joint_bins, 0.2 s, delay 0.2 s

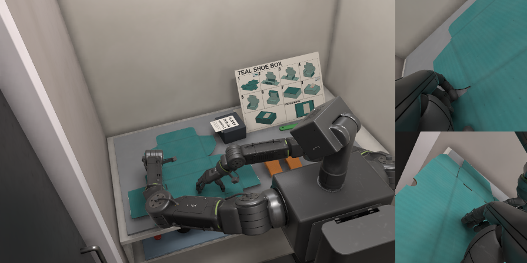R joints 67 -7 -89 73 64 -49 6, 435 244 37, 0 3 -100, 23 97 3, 81, tips 14 -8 102, 17 89 104, 3 90 105, -11 90 102, -23 88 86. L joints 56 54 -62 66 62 -52 20, 614 434 13, -10 -2 -100, -98 -14 10, 26, tips 14 -13 91, 13 -67 92, 5 -37 63, -8 -34 55, -18 -33 50. Torso joints 731. Base. Camera -482 440 1203, 73 -13 -67, -26 -96 -9

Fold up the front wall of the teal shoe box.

128 127 128 126 130 127 125 255 129 125 128 128 128 128 128 128 128 128 128 128 128 128 128 123 137 129 140 127 129 133 78 128 128 128 128 129 129 128 128 128 128 128 128 128 128 128 128 128 128 128
